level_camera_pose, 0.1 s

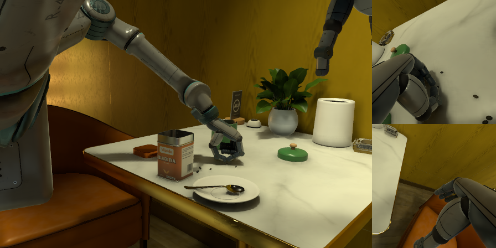R 234 11 445, 0 100 0, 95 0 30, 93, tips 15 -10 122, 21 103 119, 4 105 123, -13 105 119, -28 102 98. L 124 304 894, -3 100 -4, -100 -3 6, 0, tips 17 -39 104, 20 -53 103, 6 -36 85, -8 -31 77, -18 -32 69. Camera 1058, 0 21 98, 100 -2 0
R558503361500600500595500530093t500500500i500500500m500500500r500500500l500500500 L531576474497600496400497506000t500500500i500500500m500500500r500500500l500500500

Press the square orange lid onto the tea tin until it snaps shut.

L531573474t500501500r500501498l501500500
